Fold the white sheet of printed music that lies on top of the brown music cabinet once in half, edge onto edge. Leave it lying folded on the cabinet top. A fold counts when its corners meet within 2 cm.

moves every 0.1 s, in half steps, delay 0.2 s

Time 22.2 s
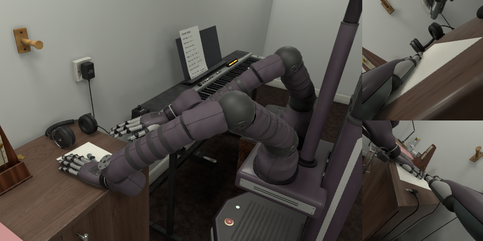C529 R469653481464593497411464471032t561618583i527659610m504671617r482661611l459633600e593569497 L427671443459587526572549451032t561382583i527340610m504330616r482339611l459364596e535577413

R549474542e538460518 L502470501
R575462567m500500501e558440531 L493454492497506503500t501500500
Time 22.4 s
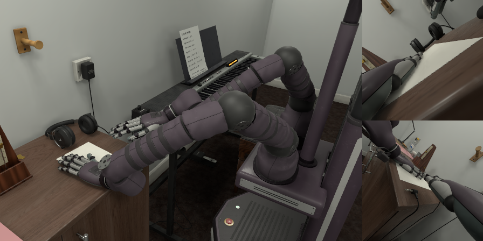C529 R469653481464593497411465471032t561618583i527659610m504671616r482661611l459633600e593569497 L427671443459587526572548451031t561381582i527340610m504330616r482339611l459364596e535576413

R589464579 L477448474494514504500
R575474566 L458458457492522503500
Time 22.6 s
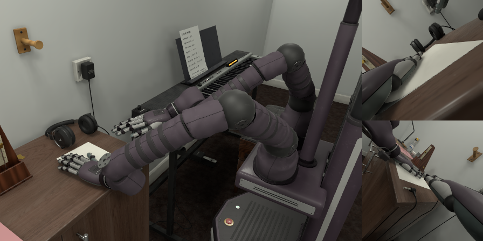C529 R471652483464593497411464471032t561618583i527659610m504671616r482661611l459633600e595566498 L427670443459588526572548451032t562382582i527340610m504330616r482339611l459364596e535576413

R547488541 L449466448492528503500
L455474455492524503500
